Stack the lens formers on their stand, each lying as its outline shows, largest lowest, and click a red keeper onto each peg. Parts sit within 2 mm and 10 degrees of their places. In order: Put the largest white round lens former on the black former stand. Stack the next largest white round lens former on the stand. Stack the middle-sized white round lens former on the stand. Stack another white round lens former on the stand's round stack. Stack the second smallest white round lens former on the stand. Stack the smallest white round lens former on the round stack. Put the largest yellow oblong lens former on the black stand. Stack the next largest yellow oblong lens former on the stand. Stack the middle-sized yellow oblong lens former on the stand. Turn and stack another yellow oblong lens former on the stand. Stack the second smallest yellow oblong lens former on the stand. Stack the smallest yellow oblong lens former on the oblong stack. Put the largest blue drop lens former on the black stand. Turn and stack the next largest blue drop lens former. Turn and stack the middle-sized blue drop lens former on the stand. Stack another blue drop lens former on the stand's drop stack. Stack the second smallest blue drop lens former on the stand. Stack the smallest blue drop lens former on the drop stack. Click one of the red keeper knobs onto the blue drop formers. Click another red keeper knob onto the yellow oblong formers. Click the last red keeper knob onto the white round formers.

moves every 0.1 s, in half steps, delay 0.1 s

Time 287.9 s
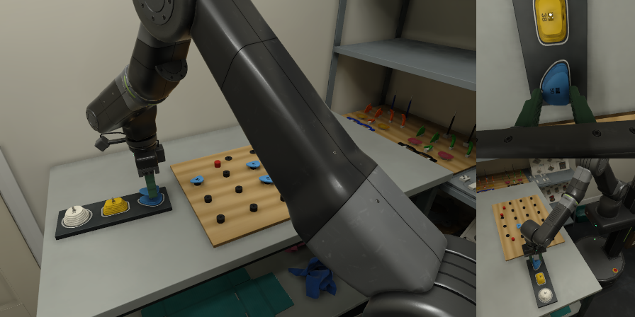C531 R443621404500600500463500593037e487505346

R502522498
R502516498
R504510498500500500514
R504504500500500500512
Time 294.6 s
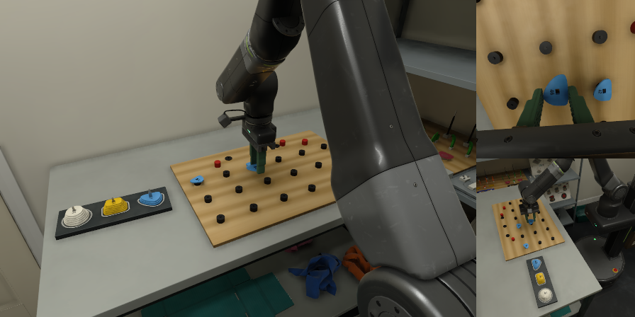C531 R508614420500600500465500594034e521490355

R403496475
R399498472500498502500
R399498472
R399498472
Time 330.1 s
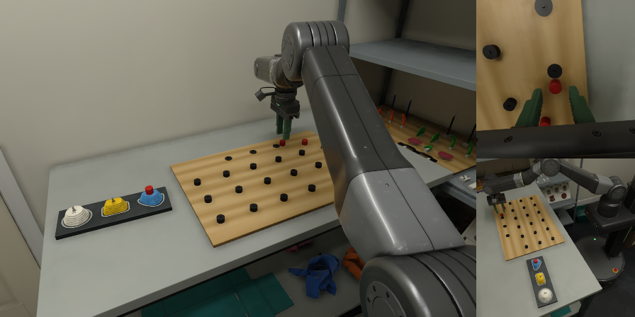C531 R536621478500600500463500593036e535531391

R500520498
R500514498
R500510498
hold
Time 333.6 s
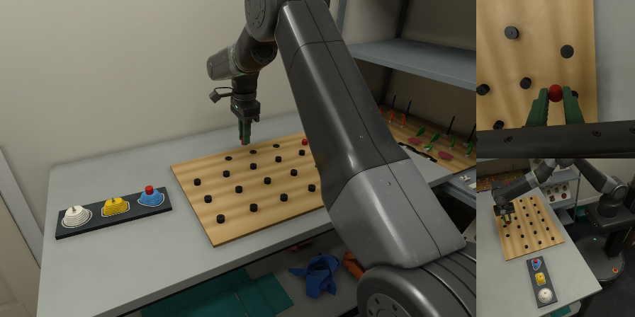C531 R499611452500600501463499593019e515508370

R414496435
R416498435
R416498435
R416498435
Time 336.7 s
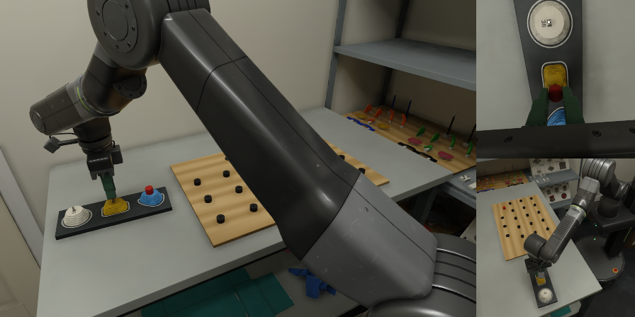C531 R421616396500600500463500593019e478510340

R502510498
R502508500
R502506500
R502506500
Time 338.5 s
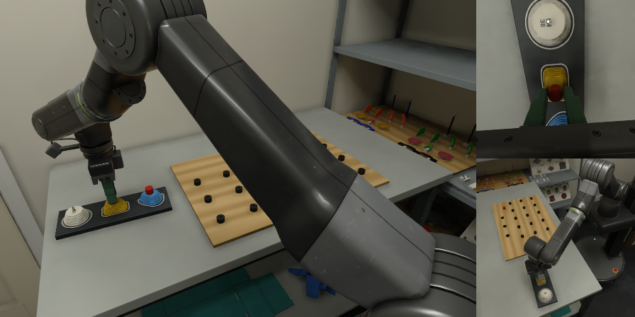C531 R420619396500600500463500593033e477511340

hold
R508490500
R516474507
R535466520
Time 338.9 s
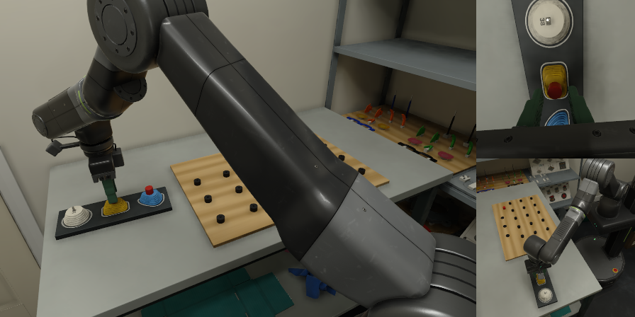C531 R422616397500600500463500593034e478509340

R562474536500500500505
R583484549
R591494555
R591498557
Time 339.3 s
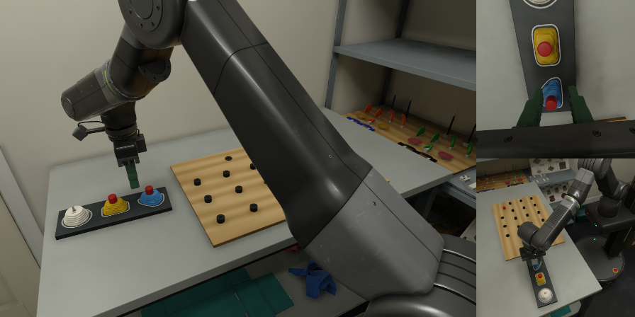C531 R438612407500600500463500593039e487504345

R593500555500500500497
R593500555
R593498555
R593498557
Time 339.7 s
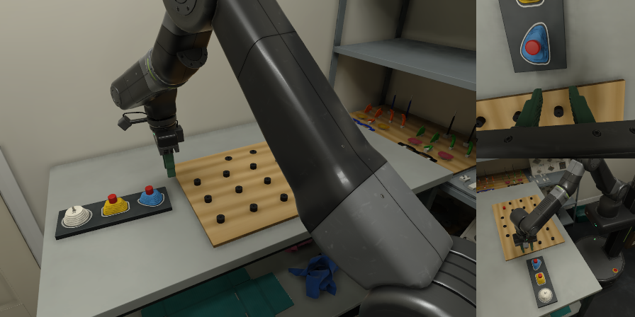C531 R456613418500600500462500593036e494502351

R593500555
R593500555
R593500555
R591500557
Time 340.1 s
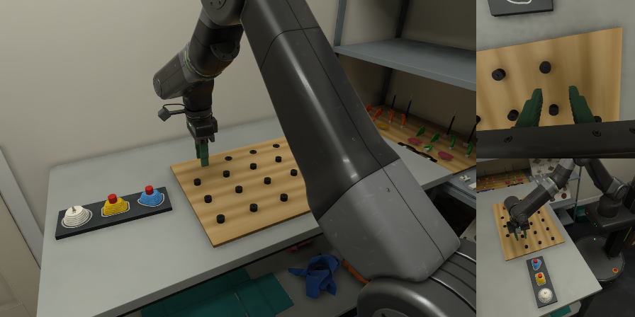C531 R479613432500600500463500593036e507502360

R591500557
R591498555
R591498555
R593500555
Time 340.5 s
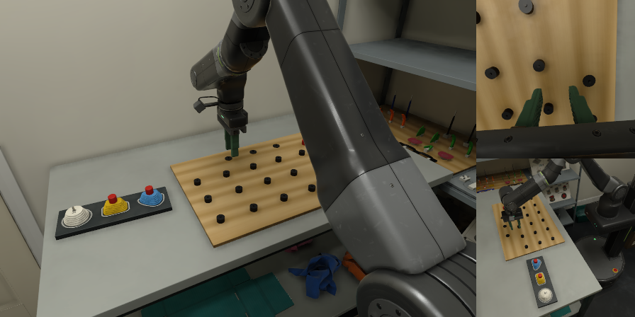C531 R499613444500600500462500593036e517504368

R593500555
R591500555
R591500555
R591500557
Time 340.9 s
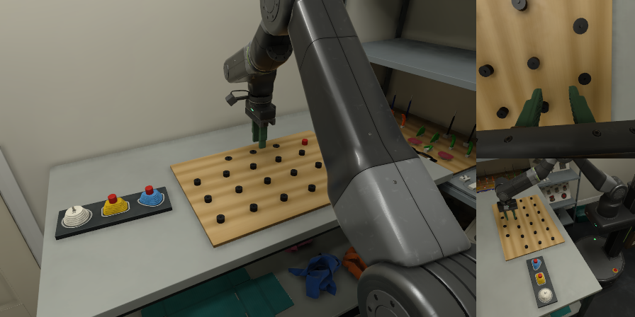C531 R520613457500600500462500593036e527510376

R591500555
R589500555
R589502555
R587508553
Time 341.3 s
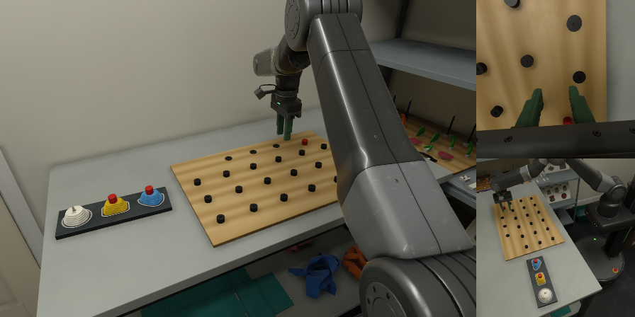C531 R538614468500600500463500593036e534516382

R581516549
R566518540
R545516527
R525510513
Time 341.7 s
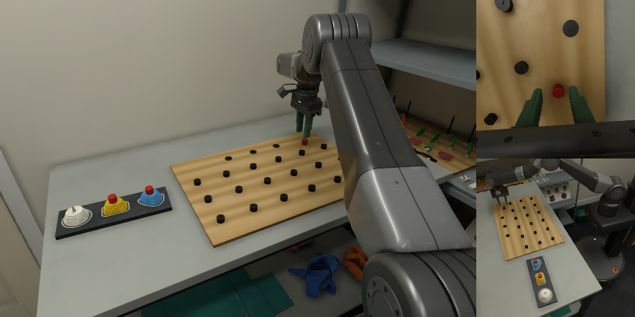C531 R555618478500600499463501593036e545530391

hold
hold
R498496498
hold
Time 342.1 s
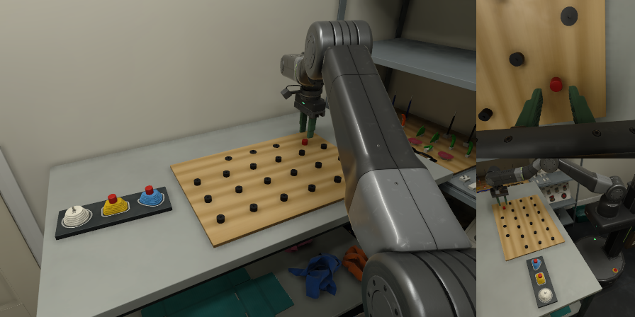C531 R556618479500600500463500593036e545531392

hold
hold
R496498496
hold
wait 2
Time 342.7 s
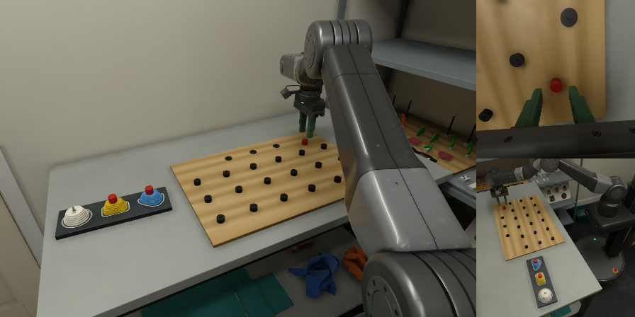C531 R556618479500600500463500593036e545531391

R498512498
R498524498
R498528498
R498522498
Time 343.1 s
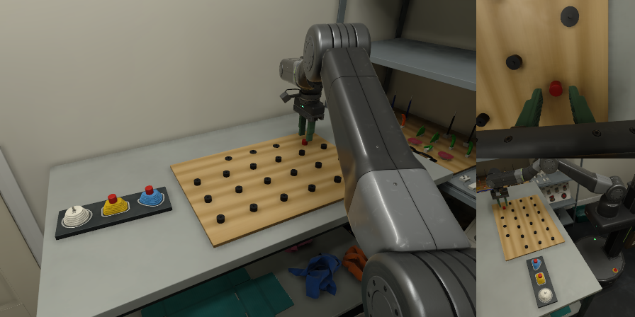C531 R556622479500600500463500593036e545532392

R498514498
R498508498
hold
hold
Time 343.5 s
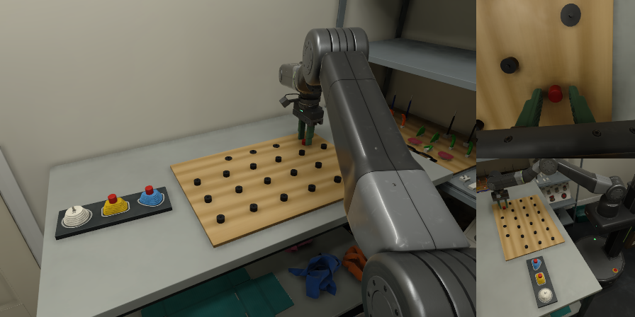C531 R556625479500600500463500593036e545534393

R500498498502500500475
hold
hold
hold
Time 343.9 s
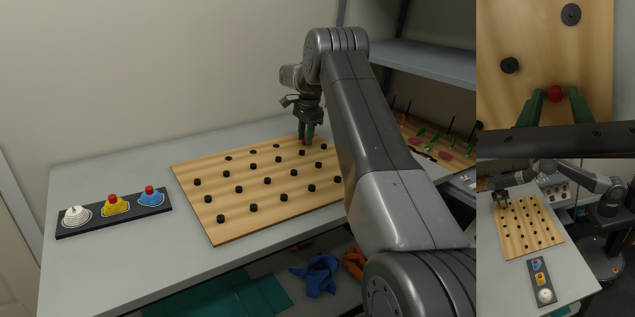C531 R556625479500600500463500593022e545534393

hold
hold
R498496498
R498488498
R500480498
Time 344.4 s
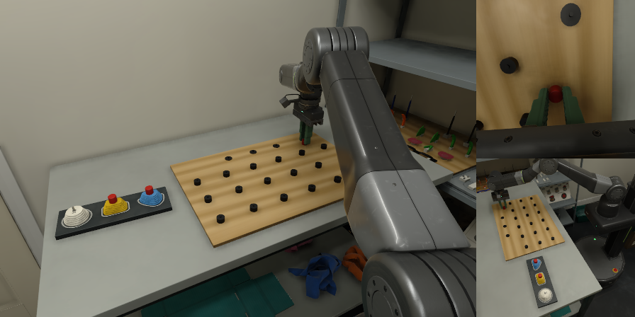C531 R556625479500600500463499593019e545533393

R500466496
R498454496
R492446494
R486450491
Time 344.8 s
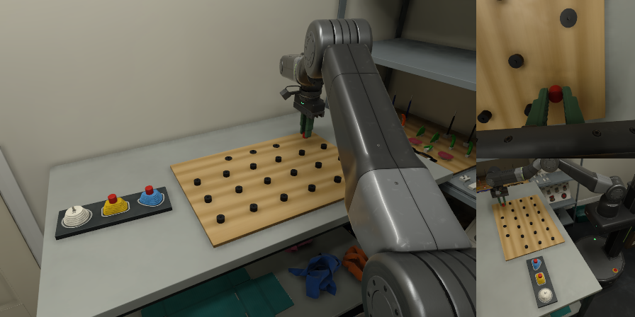C531 R555616479500600501463499593019e545529391

R483466487
R481484487
R486496491
R496498496
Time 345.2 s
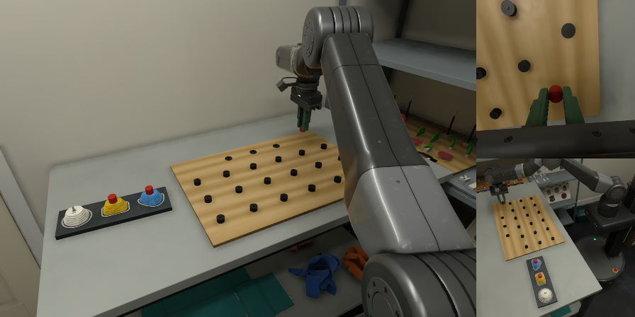C531 R552611477500600500463500593019e543525389

hold
hold
R481496487
R457494474
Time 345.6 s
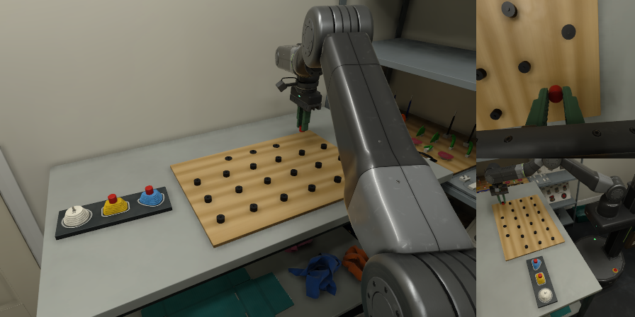C531 R550611476500600500463499593019e542523388

R434494458
R419496449
R411498443
R407498441
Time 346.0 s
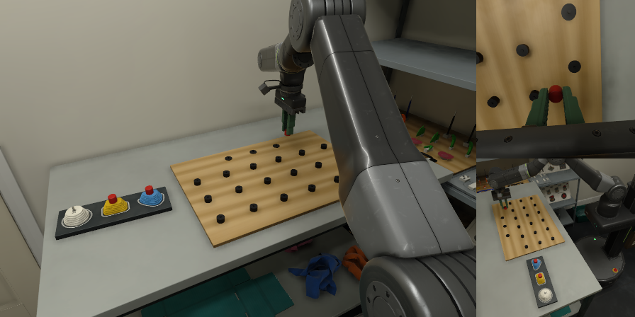C531 R533611466500600501463499593019e534514381

R405498441
R407498443
R407498443
R407498441
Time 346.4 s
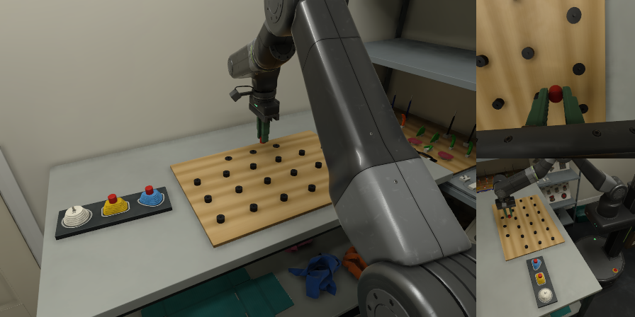C531 R515611455500600501463499593019e526508375

R407498441
R407498443
R407498443
R407498443
